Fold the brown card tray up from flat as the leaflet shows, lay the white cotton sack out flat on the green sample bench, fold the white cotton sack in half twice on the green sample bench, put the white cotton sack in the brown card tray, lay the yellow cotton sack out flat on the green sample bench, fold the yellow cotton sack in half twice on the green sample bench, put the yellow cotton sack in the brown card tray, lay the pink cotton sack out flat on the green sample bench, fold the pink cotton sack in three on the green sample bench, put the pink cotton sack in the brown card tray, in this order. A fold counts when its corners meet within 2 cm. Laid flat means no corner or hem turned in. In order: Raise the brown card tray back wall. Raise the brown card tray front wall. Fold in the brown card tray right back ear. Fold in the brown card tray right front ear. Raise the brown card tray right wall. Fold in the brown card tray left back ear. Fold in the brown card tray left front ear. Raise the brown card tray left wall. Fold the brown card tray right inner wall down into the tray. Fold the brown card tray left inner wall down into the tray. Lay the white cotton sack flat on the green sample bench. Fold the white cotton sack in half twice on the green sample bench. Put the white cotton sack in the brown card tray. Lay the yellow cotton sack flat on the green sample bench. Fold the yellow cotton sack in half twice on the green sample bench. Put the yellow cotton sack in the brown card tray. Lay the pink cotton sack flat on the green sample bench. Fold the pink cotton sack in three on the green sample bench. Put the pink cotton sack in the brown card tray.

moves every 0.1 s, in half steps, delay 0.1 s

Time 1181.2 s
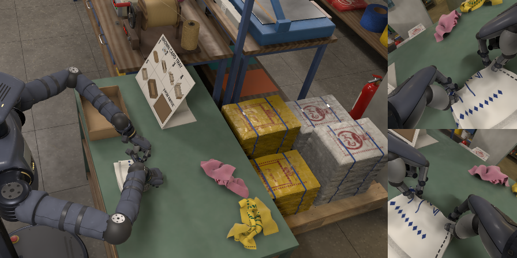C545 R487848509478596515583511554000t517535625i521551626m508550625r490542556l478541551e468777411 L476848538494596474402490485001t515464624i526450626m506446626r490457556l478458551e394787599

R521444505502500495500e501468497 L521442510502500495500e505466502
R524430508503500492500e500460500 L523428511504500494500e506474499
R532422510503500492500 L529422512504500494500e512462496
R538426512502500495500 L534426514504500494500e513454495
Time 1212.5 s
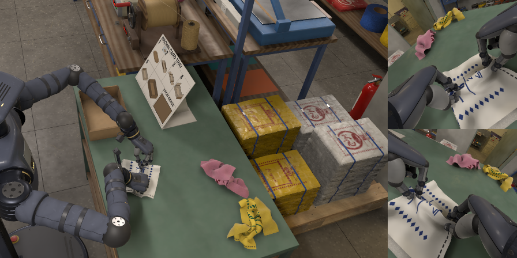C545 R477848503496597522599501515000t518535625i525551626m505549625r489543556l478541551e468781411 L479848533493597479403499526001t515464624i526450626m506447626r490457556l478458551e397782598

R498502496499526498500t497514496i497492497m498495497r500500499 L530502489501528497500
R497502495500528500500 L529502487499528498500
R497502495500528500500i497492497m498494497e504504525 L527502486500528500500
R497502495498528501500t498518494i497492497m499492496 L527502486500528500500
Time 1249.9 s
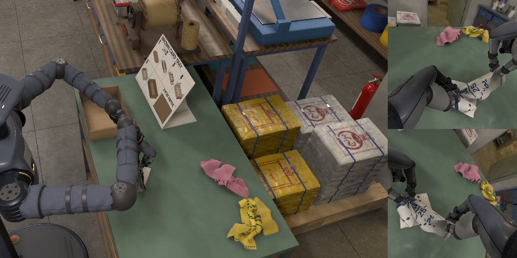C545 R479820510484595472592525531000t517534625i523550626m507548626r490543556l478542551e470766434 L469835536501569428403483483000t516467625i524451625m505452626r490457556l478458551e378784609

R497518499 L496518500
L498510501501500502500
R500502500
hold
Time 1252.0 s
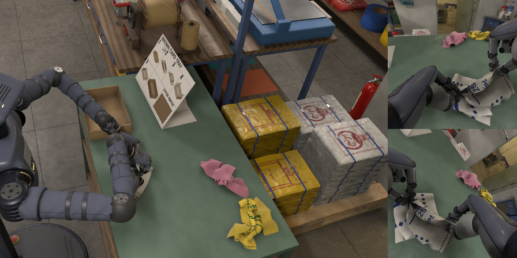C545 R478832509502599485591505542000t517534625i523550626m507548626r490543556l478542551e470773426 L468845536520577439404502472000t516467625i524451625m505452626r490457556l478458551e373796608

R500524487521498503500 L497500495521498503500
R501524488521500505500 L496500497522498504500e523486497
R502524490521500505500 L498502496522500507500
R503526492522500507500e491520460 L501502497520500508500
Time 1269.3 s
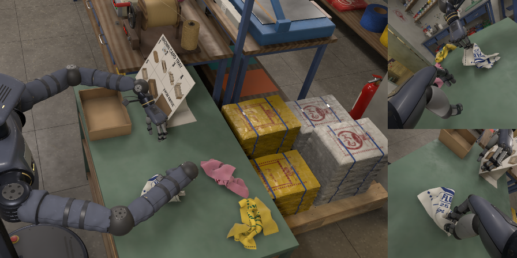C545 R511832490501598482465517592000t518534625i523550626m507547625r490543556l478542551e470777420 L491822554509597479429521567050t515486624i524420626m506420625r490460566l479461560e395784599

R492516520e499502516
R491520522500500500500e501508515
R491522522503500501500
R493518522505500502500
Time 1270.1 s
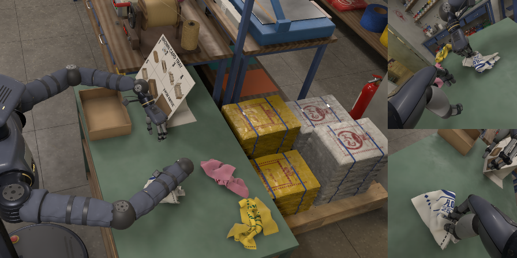C545 R508840498501598483465516592000t518534625i523550626m507547625r490543556l478542551e470781425 L491821554509597479429521567050t515486624i524420626m506420625r490460566l479461560e395784600

R498524505513500504500
R499516503511500503500
R498508501
hold
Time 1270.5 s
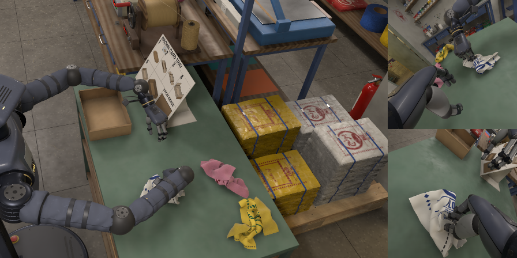C545 R508845500497600493465506593000t518534625i523550626m507547625r490543556l478542551e469786424 L491821554509597479429521567050t515486624i524420626m506420625r490460566l479461560e395784600

hold
R500502500
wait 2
R502496495
R503492489
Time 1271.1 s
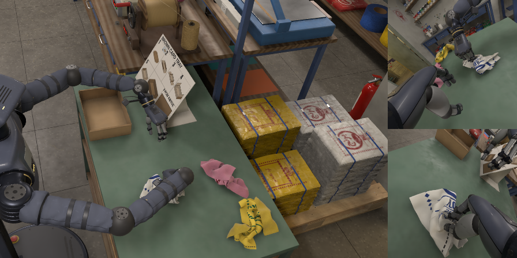C545 R508846500497600493465505593000t518534625i523550626m507547625r490543556l478542551e469787423 L491821554509597479429521567050t515486624i524420626m506420625r490460566l479461560e395784600

R507492483
R510494479503500501500
R512498476
R511504474503500501500
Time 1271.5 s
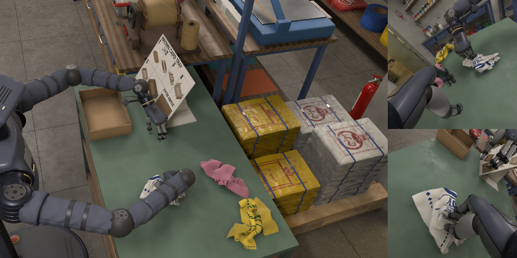C545 R509844497497600494465505593000t518534625i523550626m507547625r490543556l478542551e469786421 L491821554509597479429521567050t515486624i524420626m506420625r490460566l479461560e395784600

R513506473503500501500
R513506473504500503500
R514506475
R514506475503500501500
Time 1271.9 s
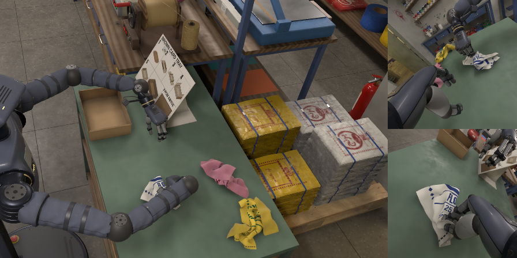C545 R512845491496600496465502594000t518534625i523550626m507547625r490543556l478542551e469788418 L491821554509597479429521567050t515486624i524420626m506420625r490460566l479461560e395784600

R510504479503500501500
R506504486
R503502492
hold
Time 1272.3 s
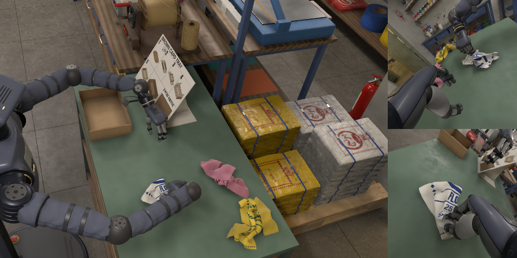C545 R514846487495600498465500594000t518534625i523550626m507547625r490543556l478542551e468789417 L491821554509597479429521567050t515486624i524420626m506420625r490460566l479461560e395784600

R500500500
hold
Rt500527490m498489494
Rt499516494i500497498m499499497r500499502l500499501
Rt497496498i502517502m500518500r500498506l501498505
Rt497482499i501524501m500531501r500497507l500499506
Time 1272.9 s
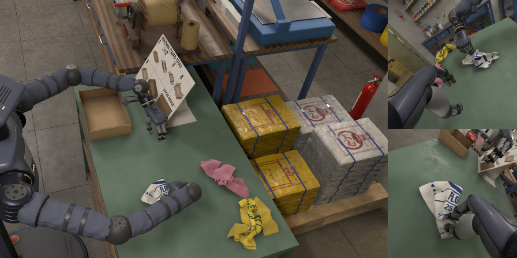C545 R514846486495600498465500594000t518534625i523551626m507548625r490542556l478542551e468789417 L491821554509597479429521567050t515486624i524420626m506420625r490460566l479461560e395784600

Rt497477500i501526499m500527500r500499507l501498507
Rt499483501i498521497m500516500
Ri499511498r500501503
Rt500499500i499502500l500500501
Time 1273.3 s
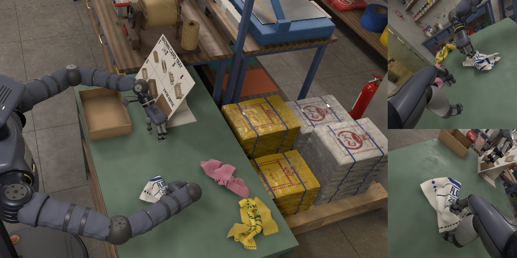C545 R514846486495600498465500594044t515517624i525575626m507577625r490540564l479539558e468789417 L491821554509597479429521567050t515486624i524420626m506420625r490460566l479461560e395784600

Rr500500501
Ri500497501
hold
hold
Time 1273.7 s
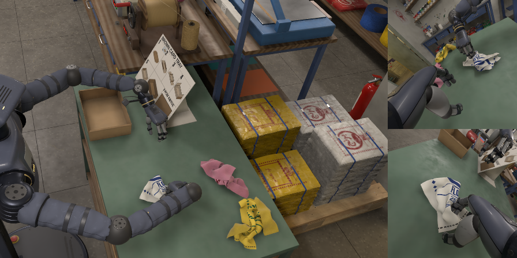C545 R514846486495600498465500594050t515514624i523580626m507579626r490540566l479539560e468789417 L491821554509597479429521567050t515486624i524420626m506420625r490460566l479461560e395784600

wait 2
R500496500
R500478500
R499456498500504500500e503474487
R497438495500512500500e502464474 L497498495501498502500
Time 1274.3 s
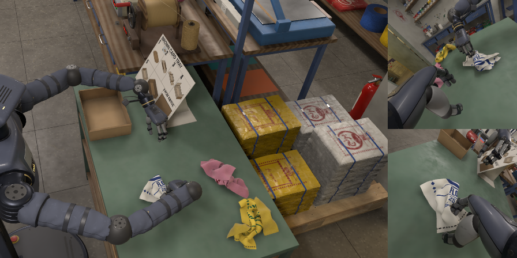C545 R514843486495600498465500594050t515514624i523579626m507580626r490540566l479539560e468788416 L491822554509597479429521567050t515486624i524420626m506420625r490460566l479461560e395784600

R495432487500518500500 L496498488502492504500
R491448473498530501500 L497496477505484504500
R487470462498544501500 L496496466505478506500
R484482455498548501500 L495496460506476508500
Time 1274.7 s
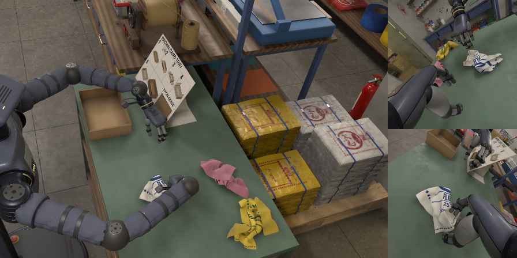C545 R513831482495600498483501598050t515514624i523579626m507580626r490540566l479539560e467781407 L490821551508598482423517562050t515486624i524420626m506420625r490460566l479461560e394782600

R483484453496548502500 L495494460506474508500
R484484455496550502500e469472430 L496496462506474508500e505478497
R484482456496550500500e484480461 L494498462505474511500e516462487
R484482456496550500500e466478441 L494498462505472511500
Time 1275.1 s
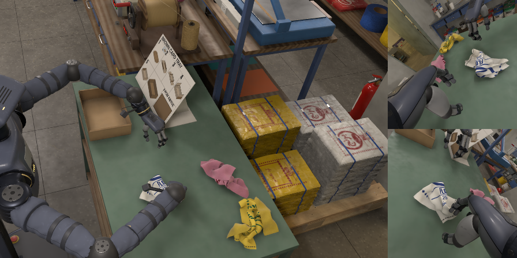C545 R509828472493600497520504598050t515514624i523579626m507580626r490540566l479539560e461777390 L489821542504599487412510546050t515486624i524420626m506420625r490460566l479461560e396776599

R484484455498550501500e465478444 L496494462507472510500
R483484453498550501500e467480452 L495496460507474510500
R484484455496550502500 L495496460505474511500
R484484456496550502500 L496496462505472509500
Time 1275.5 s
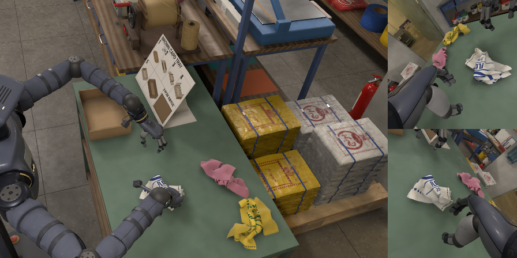C545 R506825464492600498551506586050t515514624i523579626m507580626r490540566l479539560e453773378 L488820535499600492405502530050t515486624i524420626m506420625r490460566l479461560e401768595

R484484456495550503500 L495496464506472508500
R484484456494550501500 L496496462507474510500
R484484456496548500500 L496496462507476510500
R486488464498538501500 L495498469505480509500
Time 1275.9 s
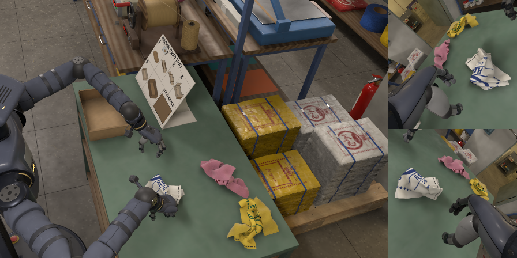C545 R502821453491600498581509557050t515514624i523579626m507580626r490540566l479539560e447771371 L487819526493600496401493507050t515486624i524420626m506420625r490460566l479461560e407763588

R492490475498528501500 L498498479503484505500
R496494488498516501500
L499500498
hold
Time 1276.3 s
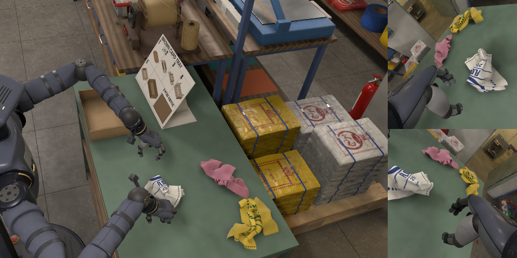C545 R500819448490600499590509542050t515514624i523579626m507580626r490540566l479539560e444771367 L486819522490599497401490498050t515486624i524420626m506420625r490460566l479461560e411761582

hold
R501504511499508498500t500501500m500499500 L492498511500504500500
R506508524501520497500i500499500 L483494524498508501500
R507512539502532495500e531490534 L472492541496512500500
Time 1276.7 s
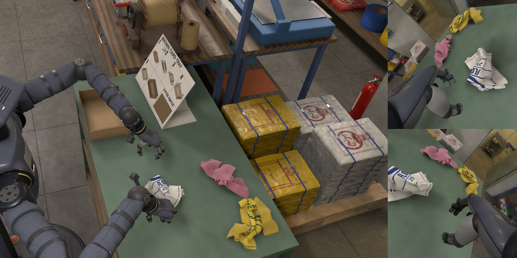C545 R501820449491600499592509538050t515515624i523579626m507579626r490540566l479539560e444770368 L485818523490599498401490500050t515486624i524420626m506420625r490460566l479461560e411761583

R510514551502540495500 L465490554496514500500e450500552
R512514554502544495500 L461488556496516500500
R513516552501546493500 L463488555496518500500
R513518552503546492500 L464490552496518500500
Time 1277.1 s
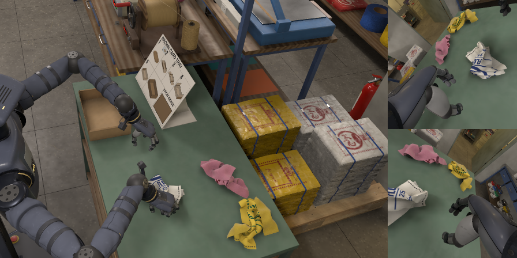C545 R503823460495600503600505508049t515515624i523578626m507579626r490540566l479539560e453768378 L478816534490599496401490511050t515486624i524420626m506420625r490460566l479461560e401761594

R512516550504544494500 L464490552496516500500
R508514543502536495500 L471492544496512500500
R505510531502524495500 L478492531496510500500
R503504514501512497500 L489496514
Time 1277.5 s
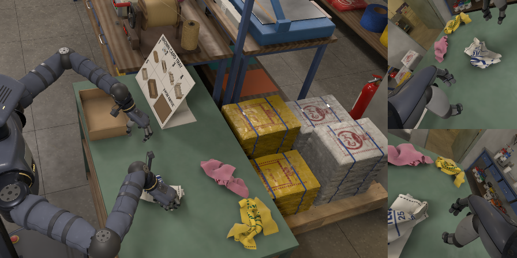C545 R506826470501600505598500479049t515515624i523578626m507579626r490540566l479539560e462769393 L471814545490599493403491522050t515486624i524420626m506420625r490460566l479461560e390764603

L496498502
R501500497
R500500500500500500500
R501502502500502500500
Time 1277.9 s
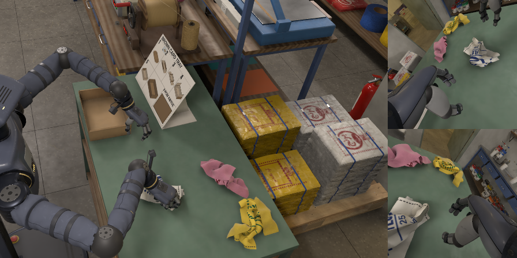C545 R506826471501600505597500476049t515515624i523578626m507579626r490540566l479539560e463769396 L470814546489599493403491524050t515486624i524420626m506420625r490460566l479461560e387764604

R505510513499510498500
R514522527499520498500
R523536545498534496500
R526546556497542495500
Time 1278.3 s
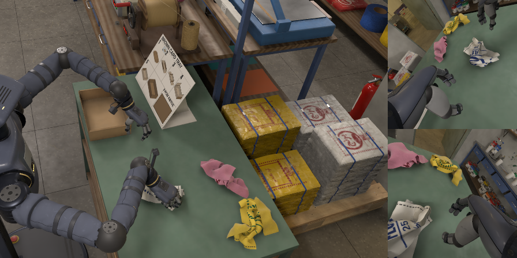C545 R509830475503600505594499465049t515515624i523578626m507579626r490540566l479539560e466771401 L470814546489599493403491524050t515486624i524420626m506420625r490460566l479461560e387764604

R521548550498536496500
R515544533498524496500
R506540512499512498500
R501540502e501514515
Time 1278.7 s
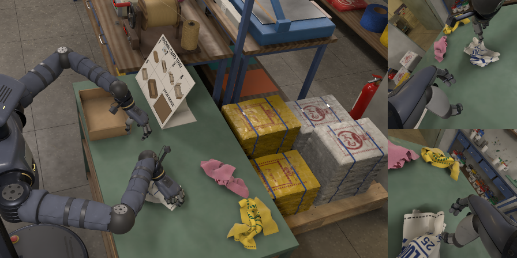C545 R513840484506600502583496444049t515515624i523578626m507579626r490540566l479539560e470777419 L470814546489599493403491524050t515486624i524420626m506420625r490460566l479461560e387764604

R499540498
R500538500
R500532500
R500522500
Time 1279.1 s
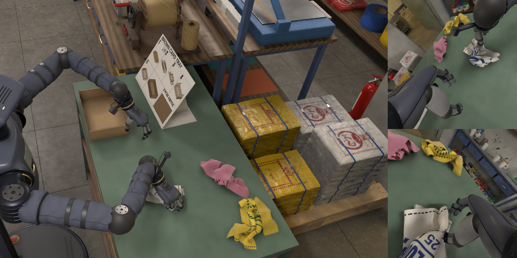C545 R513848484506600502583496444049t515515624i523578626m507579626r490540566l479539560e470781421 L470814546489599493403491524050t515486624i524420626m506420625r490460566l479461560e387764604

R500512500
hold
hold
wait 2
R499504498499500498500
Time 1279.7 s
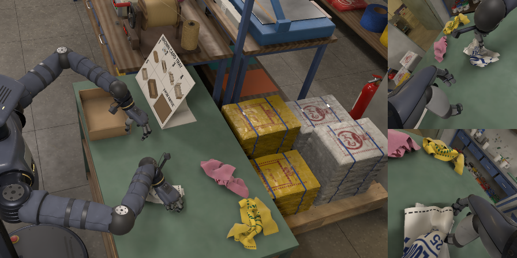C545 R513850484506600502583496444048t515515624i523578626m507579626r490540566l479539560e470782422 L470814546489599493403491524050t515486624i524420626m506420625r490460566l479461560e387764604

R499506498500500500500
R501508497505500509500
R503508496506500512500
R503508496506500508500t500499501
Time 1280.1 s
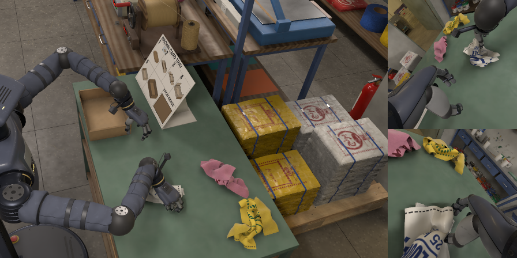C545 R513850484504600504583499444048t515516624i523578626m507579626r490540566l479539560e470782421 L470814546489599493403491524050t515486624i524420626m506420625r490460566l479461560e387764604

hold
hold
hold
hold
Rm499500500
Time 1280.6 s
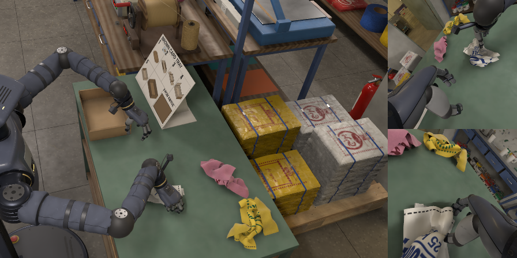C545 R513850484500600507583504444048t515515625i523578626m506578625r490540566l479539560e469783419 L470814546489599493403491524050t515486624i524420626m506420625r490460566l479461560e387764604

hold
R498506501
hold
Rt500500499
Rm500500499
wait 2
Rt500505501i500495500m501496501
R496504502
R495504503i500495499m500496500
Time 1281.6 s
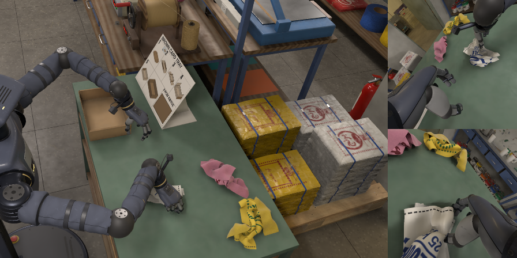C545 R513850484500600507583504444045t515516624i523576626m506577625r490540566l479539560e469783419 L470814546489599493403491524050t515486624i524420626m506420625r490460566l479461560e387764604

R495506503t500505500i500494500m500495500
R495506503t500505500m500495500
R493506504t500505499i500496500m500495500
R493506504t500505500i500494500m500495500
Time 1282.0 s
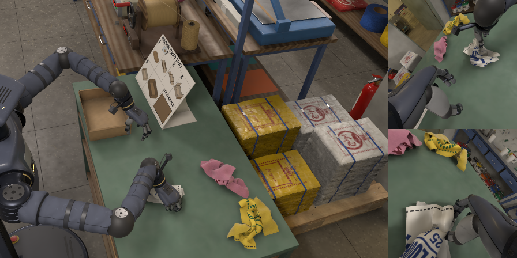C545 R512850485500600507583504444034t515522625i523570626m506571625r490540566l479539560e469783420 L470814546489599493403491524050t515486624i524420626m506420625r490460566l479461560e387764604

R493506504t500505500m500495500
R495506503i500495500m500495500
R493506504t500504500i500494500m500495500
R493506504t500505500i500494500m500495500
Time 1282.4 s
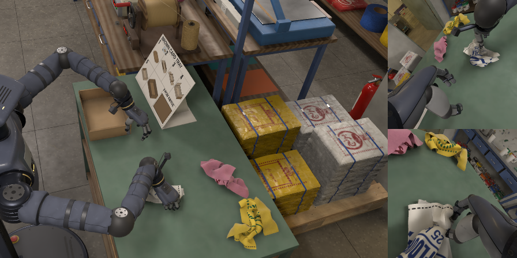C545 R511850486500600507583504444023t515526624i523565626m506565625r490540566l479539560e470783420 L470814546489599493403491524050t515486624i524420626m506420625r490460566l479461560e387764604

R493506504t500504500i500493500m500495500
R493506504498500501500t500504500i500492499m500495500
R493506504t500505500i500492499m500494500
R493506504t500505500i500491499m500494500
